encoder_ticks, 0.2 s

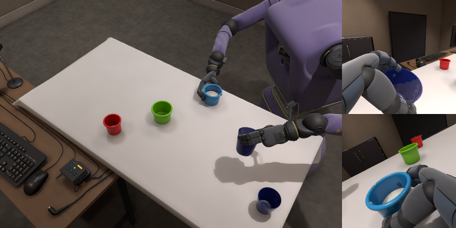R joints 75 10 -74 82 -133 25 -93, 610 152 38, -16 89 -43, 98 18 -1, 65, tips 16 1 106, 26 82 106, 7 82 106. L joints 72 100 -55 109 80 -22 60, 583 498 185, 54 -45 -71, -82 -48 -31, 65, tips 17 -1 105, 26 -82 107, 7 -82 107. Torso joints 156. Camera 935 1015 967, -10 -64 -76, -99 16 0
2906,2165,1212,2981,531,2338,986,65,16,1,106,26,82,106,7,82,106,2869,3183,1417,3286,2958,1797,2727,65,17,-1,105,26,-82,107,7,-82,107,156

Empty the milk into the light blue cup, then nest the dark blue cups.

2906,2165,1212,2981,531,2337,986,50,18,26,105,26,64,105,7,72,106,2872,3205,1414,3201,3169,1780,2583,50,19,-25,105,26,-63,105,7,-72,106,156
